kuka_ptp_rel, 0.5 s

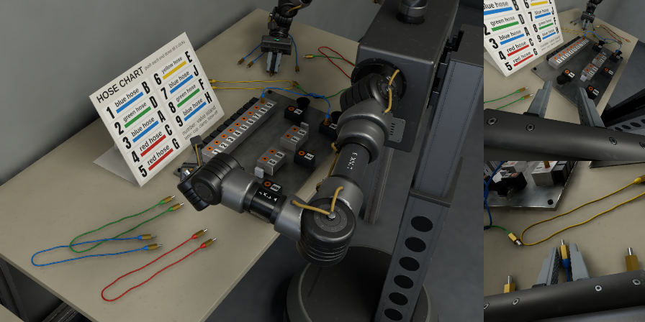R joints 77 43 -123 52 -34 72 -162, 534 -354 17, -18 82 -55, 98 21 0, 18. L joints 129 101 -122 111 -58 44 -132, 386 436 250, 30 -81 -50, -94 -34 0, 40. Torso joints 790. Base. Camera -110 1389 1232, 30 -68 -67, -91 -41 1

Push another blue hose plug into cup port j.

R: PTP_REL {A1 -1.05, A2 -0.59, A3 -0.16, A4 -2.03, A5 1.71, A6 2.89, A7 0.60}
L: PTP_REL {A1 0.00, A2 -0.09, A3 -0.07, A4 -0.03, A5 0.10, A6 -0.01, A7 0.07}
